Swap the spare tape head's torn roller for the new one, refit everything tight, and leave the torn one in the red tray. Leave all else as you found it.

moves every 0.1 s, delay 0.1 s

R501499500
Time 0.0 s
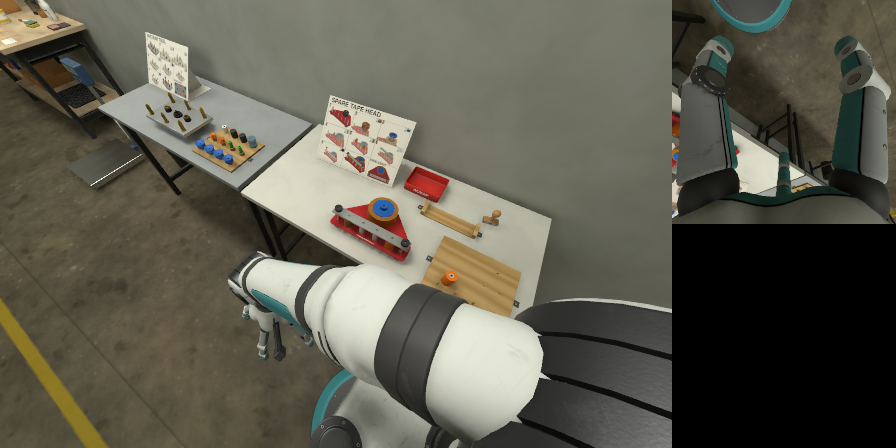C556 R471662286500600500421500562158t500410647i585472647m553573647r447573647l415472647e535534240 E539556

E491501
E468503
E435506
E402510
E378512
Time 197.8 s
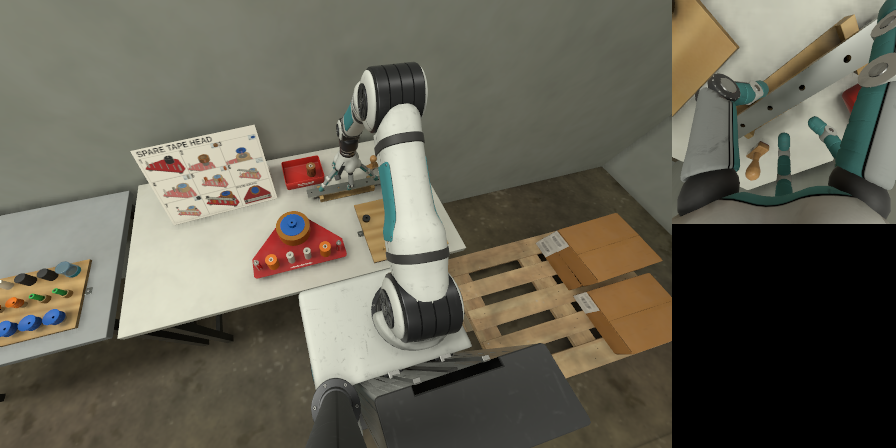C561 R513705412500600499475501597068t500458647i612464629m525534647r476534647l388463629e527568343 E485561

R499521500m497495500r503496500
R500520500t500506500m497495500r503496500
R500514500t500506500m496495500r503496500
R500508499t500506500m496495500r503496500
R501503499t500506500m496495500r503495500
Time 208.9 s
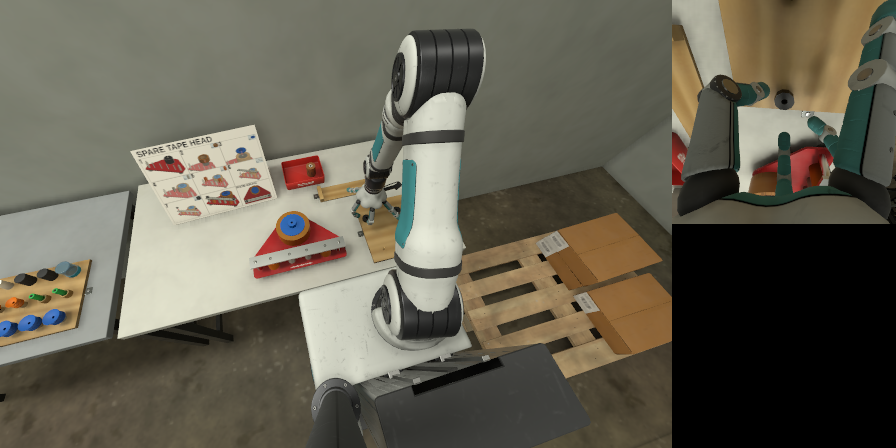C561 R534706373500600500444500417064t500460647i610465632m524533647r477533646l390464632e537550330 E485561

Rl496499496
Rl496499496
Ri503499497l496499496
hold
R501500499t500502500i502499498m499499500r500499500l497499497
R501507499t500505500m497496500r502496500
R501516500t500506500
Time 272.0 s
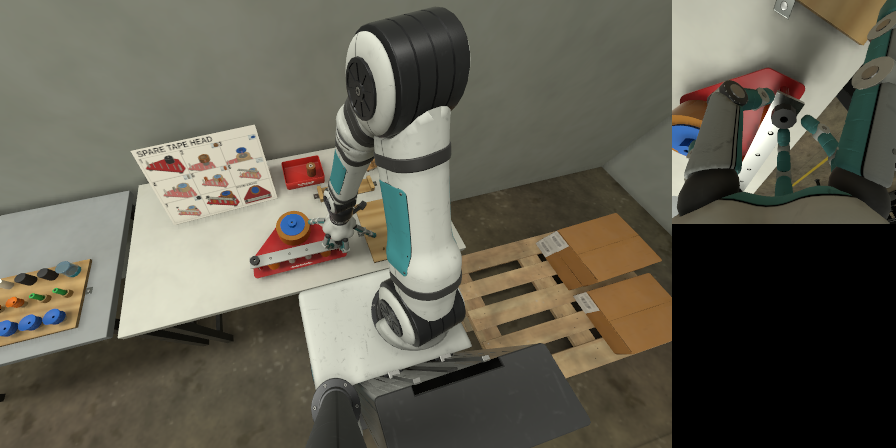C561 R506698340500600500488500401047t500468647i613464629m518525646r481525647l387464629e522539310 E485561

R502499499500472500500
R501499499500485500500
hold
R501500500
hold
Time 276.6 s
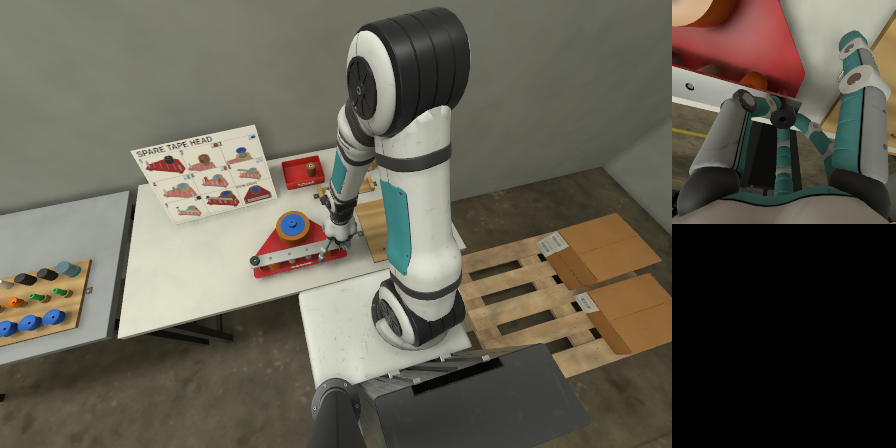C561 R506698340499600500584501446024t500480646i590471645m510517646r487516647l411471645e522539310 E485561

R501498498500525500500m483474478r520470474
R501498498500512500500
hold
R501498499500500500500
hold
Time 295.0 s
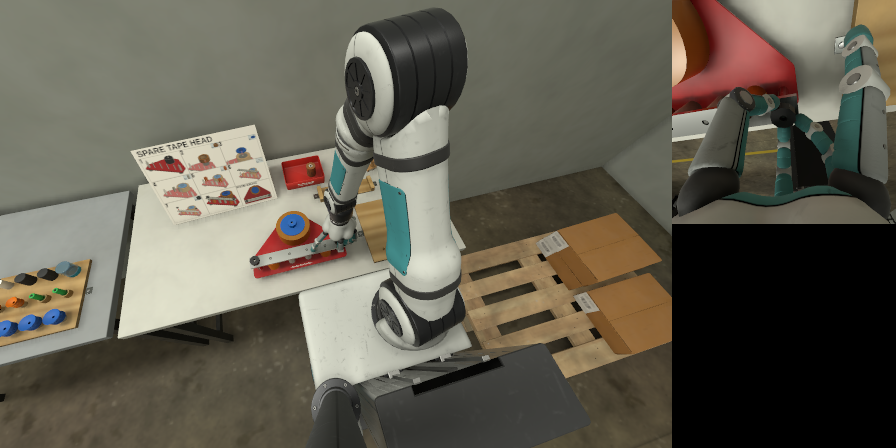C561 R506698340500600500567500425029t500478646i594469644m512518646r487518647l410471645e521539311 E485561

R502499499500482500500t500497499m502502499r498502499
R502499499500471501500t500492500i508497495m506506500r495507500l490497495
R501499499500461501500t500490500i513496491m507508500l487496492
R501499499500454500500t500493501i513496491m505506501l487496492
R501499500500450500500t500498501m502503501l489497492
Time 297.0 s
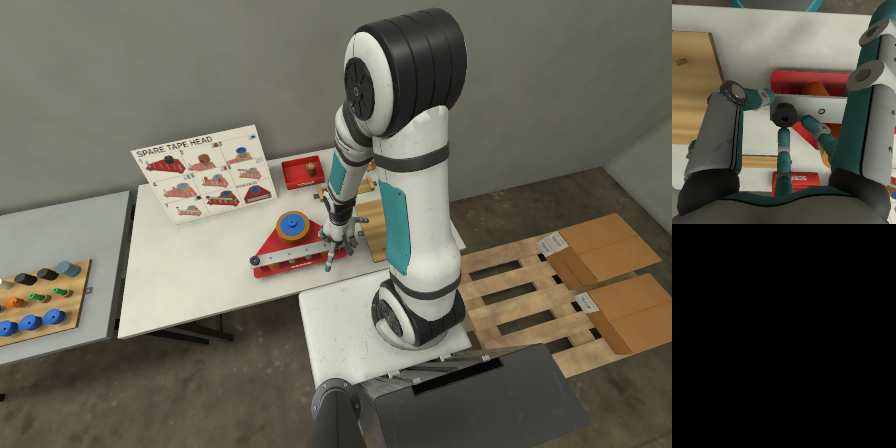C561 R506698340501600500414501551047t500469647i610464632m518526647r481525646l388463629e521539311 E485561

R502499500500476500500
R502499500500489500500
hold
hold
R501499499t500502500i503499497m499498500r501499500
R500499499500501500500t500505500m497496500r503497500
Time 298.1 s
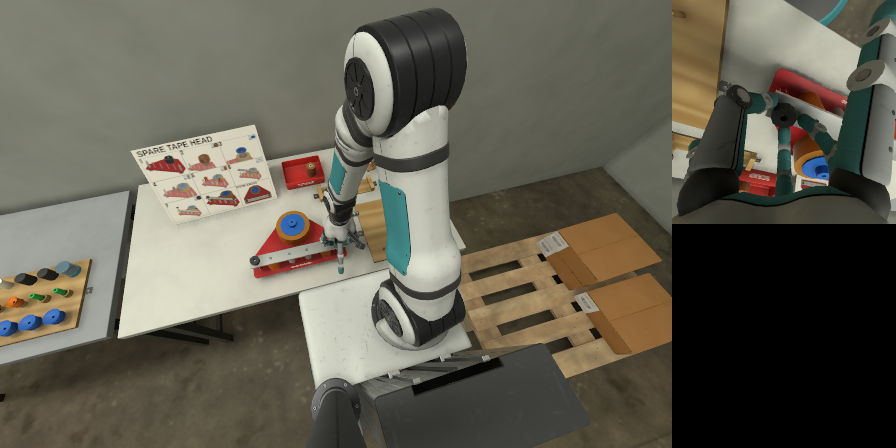C561 R506698340500600500403500525035t500475647i610464632m515521647r485521646l388463629e521539311 E485561

R501499499500504500500t500505500m497495500r503496500
R501499499500506500500t500500499m500499500r503496500
R501499499500510500500t500507496m496494496r504495497l500500501
R501500499500520500500t500522487i500500499m488484489r511485490l503501503
R502500499500530500500t500533477i497501503m481476480r517476481l506502505
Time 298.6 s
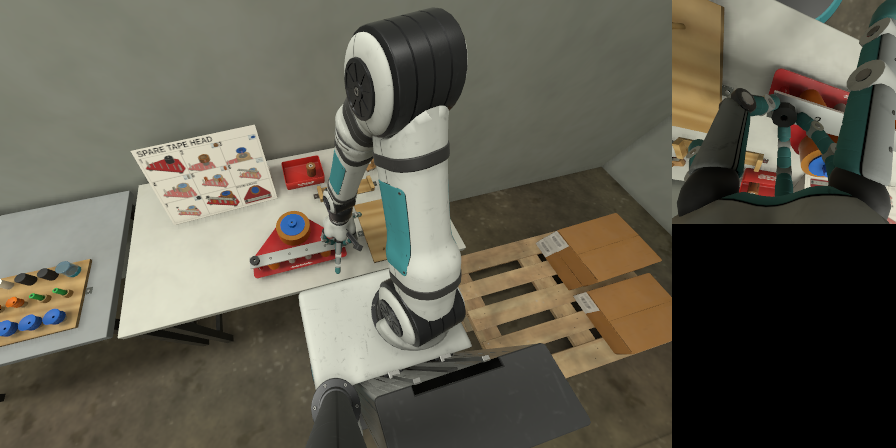C561 R506698340501600500407501536028t500478646i610464632m514518647r487518647l387463629e521539311 E485561

R502499499500541500500t500529481i494502505m484479484r514479484l506502505
R501499500500549500500t500530478i494502504m482477481r515476481l506502505
R501499500500553500500t500533475i495502504m481474479r517473479l506502505
R501498500501554500500t500534473i495502504m480473477r517473477l506502505
R501498500501554500500i493502504l506502504
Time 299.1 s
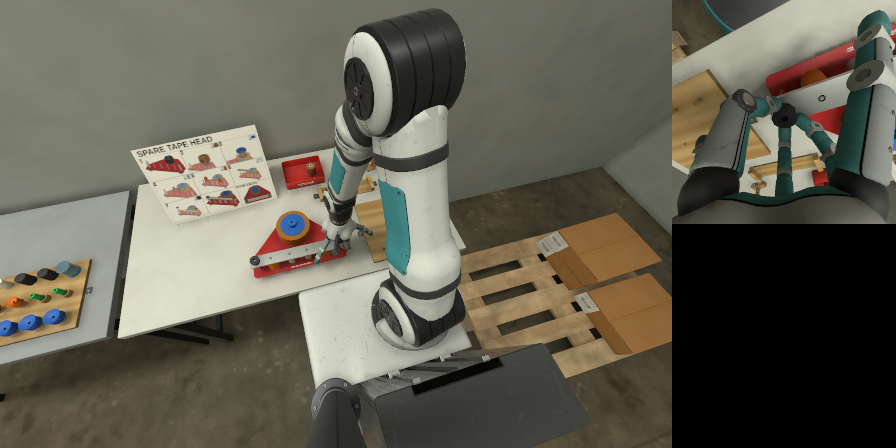C561 R506698340501600499469501595024t500481646i602467638m513517646r489518646l396466636e521539311 E485561

R501498500500554501500i497501502l506502504
R502498500500554501500l506502504
R502498500500553500500i497501501l507502504
R501498500500552500500i497501502r516473478l506502503
R502498500500552500500
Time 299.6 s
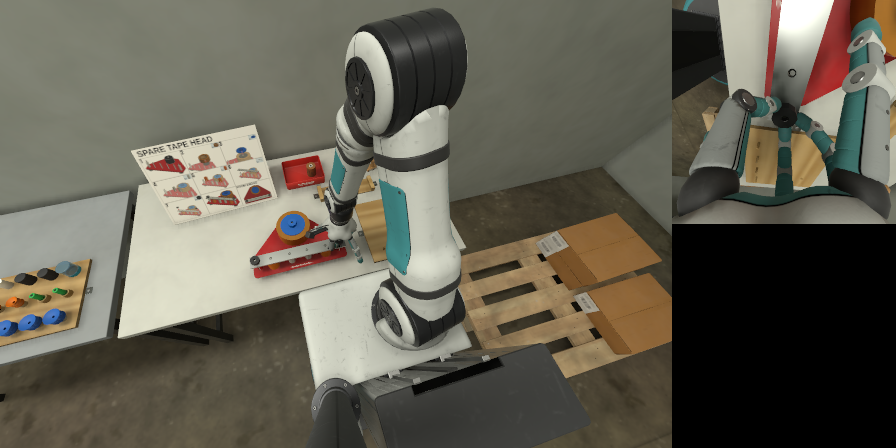C561 R506698340500600499556501583024t500481646i598468641m513517646r489517646l404469642e522539311 E485561

R502498500500552500500i496501502m480474478l504502502
R502498499500551500500i498500501l503501502
R502498499500551500500
R502498499500551500500i499500500
R502498499500542499500
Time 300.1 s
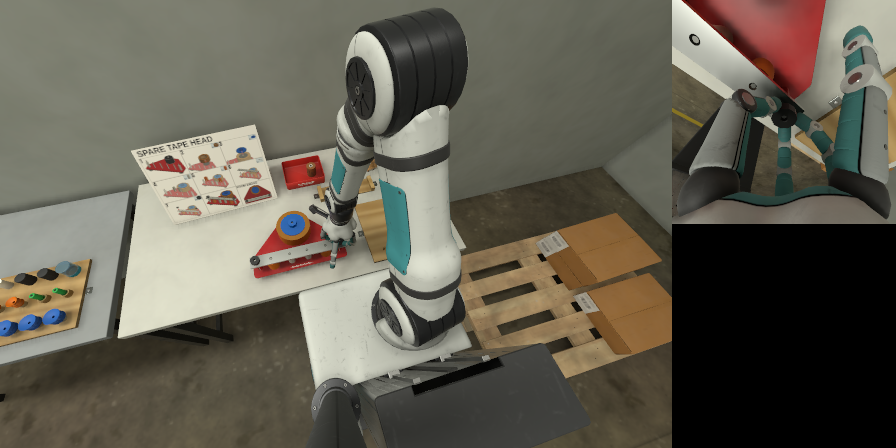C561 R506698340499600500600501500024t500481646i593469644m512517646r489517646l410471645e522539311 E485561

R502498499500529499500
R502498499500516500500i498501501m478475478r514471478l500500499
hold
hold
R502498500500501500500t500524485m484483487r510480488l500500501
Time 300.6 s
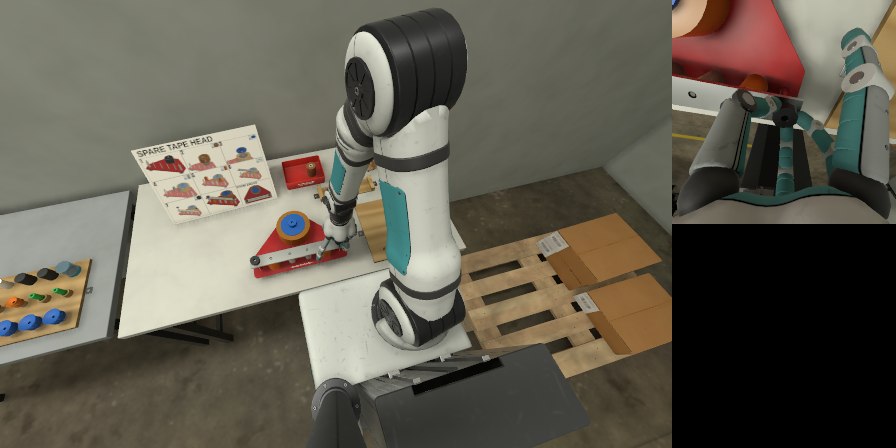C561 R506698340499600500589501455024t500481646i591470644m515515646r491519645l411471645e522539311 E485561

R503498500500502500500t500506497i501500500m496496498r502495498l500500501
Rt500499500m500501500r499500500
hold
R502498500t500500499m500501499r500500499
Rm501501500r500500499
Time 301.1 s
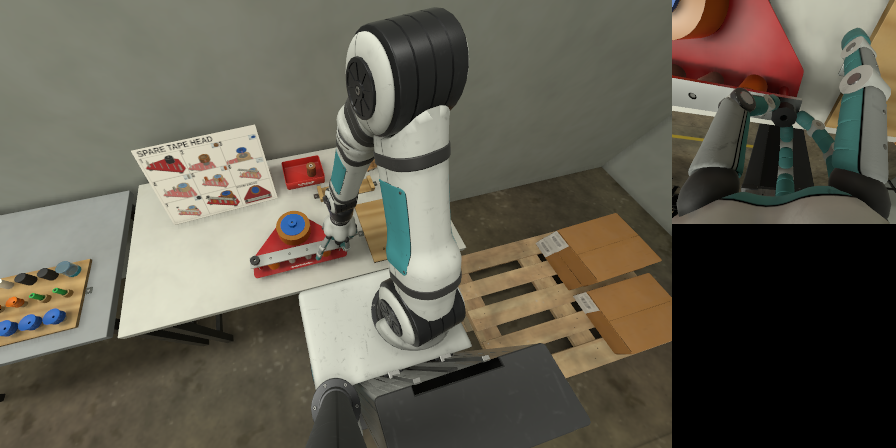C561 R506698340499600500588501453029t500478647i592470645m516516647r490520646l411471646e522539311 E485561

Rt500498499m502503500r499503499
Rt500493500i509497494m504507501r494506500l490497494
Rt500489499i511496493m504509500r491508500l484495490
Rt500491500i512496492r493505501l484495490
Rt500496501i512496491m501505500r496502501l487496491
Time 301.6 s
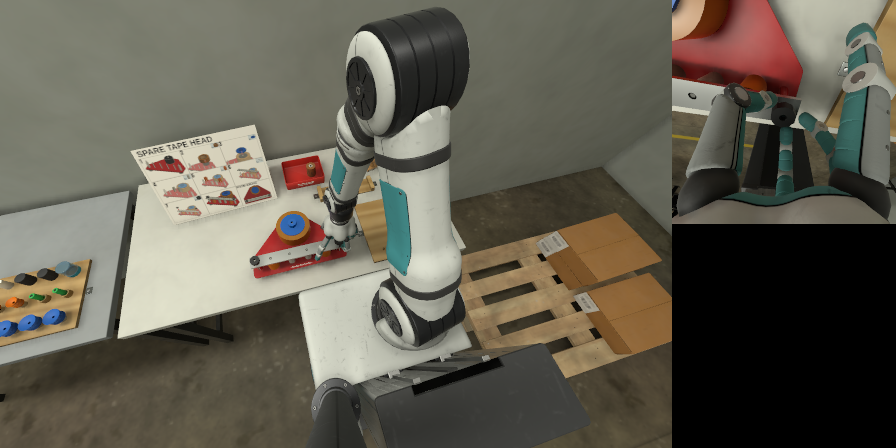C561 R506698340499600500588500453041t500471646i598468641m518522647r485525646l404469642e522539311 E485561

R501493499t500499501i511497491m501503500r498500501l491497492
R501483499t500496500i508497493m502505500r496503500
R502473499t500492500m504507500r495506500l496499496
R502465499t500490500i502499498m506509500r494508500
R501461499t500489500m507509500r493509500l496499496
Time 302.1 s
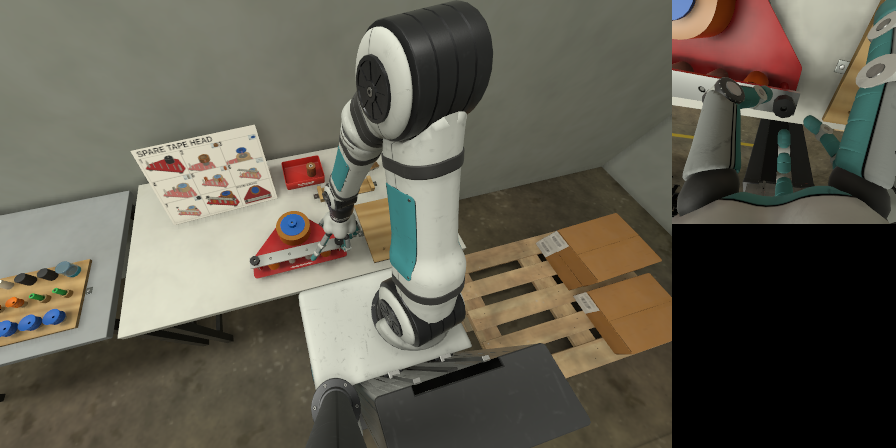C561 R506691340499600500588501453057t500463646i611464630m521529646r479529646l392465634e525535304 E485561

R501459499t500489500i501500499m507510500r493510500
R501457500t500489500m507510500r493510500
R501455500t500489500m507509500r493510500
R501459500
R501468500m503504500r497504500
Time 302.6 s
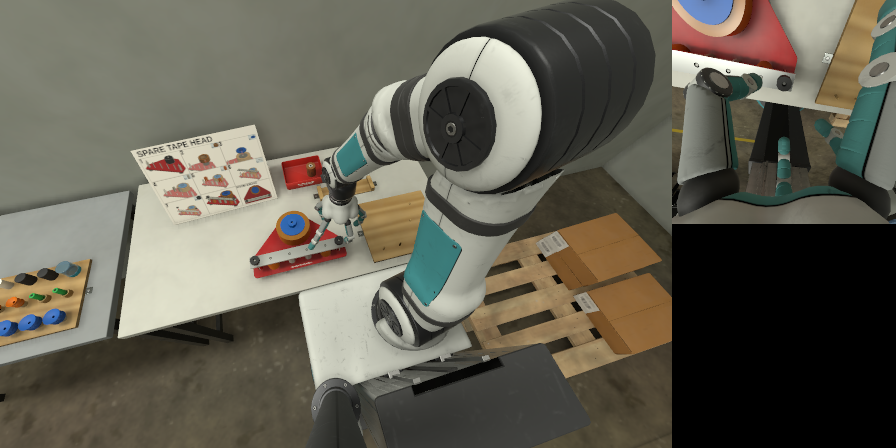C561 R506669340499600500588501453090t500446647i612463629m531543647r469543647l392465634e536527282 E485561

R501480500l496498497
hold
R501498500
Rl497499497
hold
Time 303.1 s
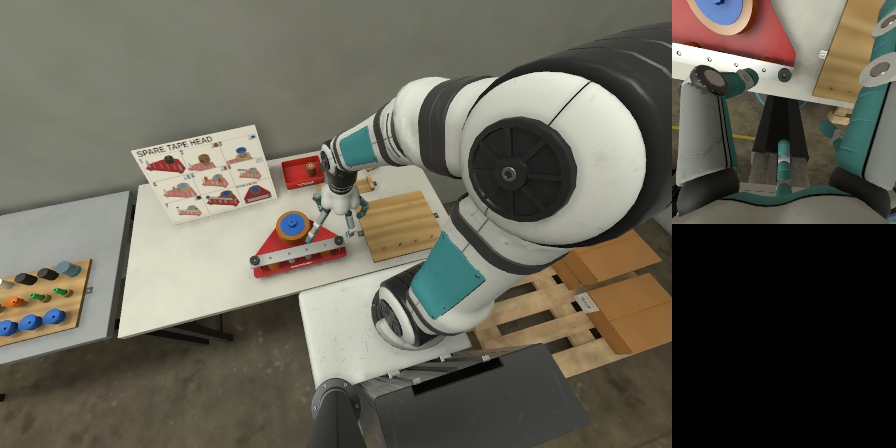C561 R506659340499600500588501453099t500442646i613463629m534547646r466547647l390464631e540526274 E485561

hold
hold
hold
hold
hold
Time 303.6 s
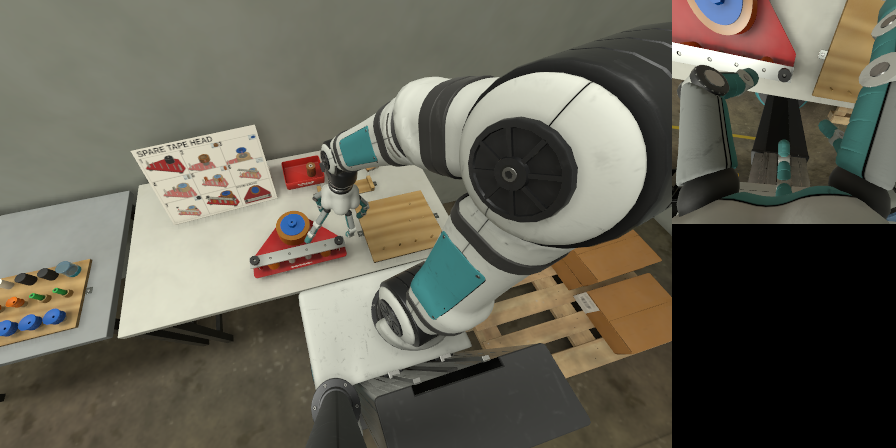C561 R506659340499600500588500453099t500442646i613463629m534547646r466547647l388463629e540526274 E485561

hold
hold
hold
hold
hold
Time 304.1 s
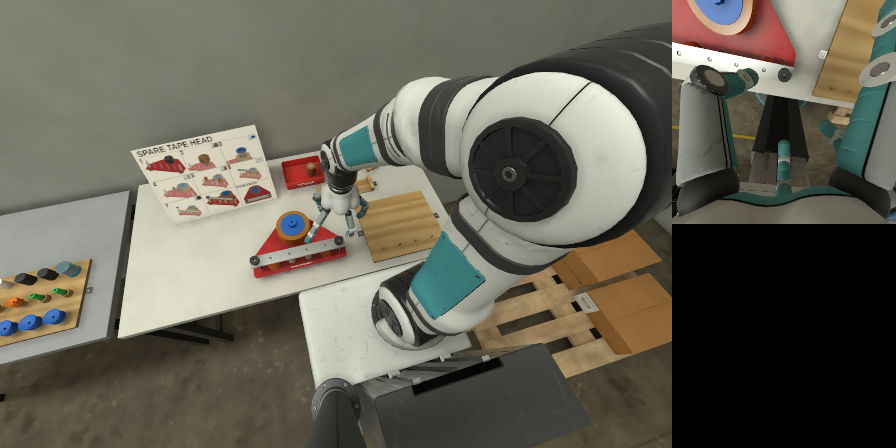C561 R506659340499600500588500453099t500442646i613463629m534547646r466547647l388463629e540526274 E485561

done
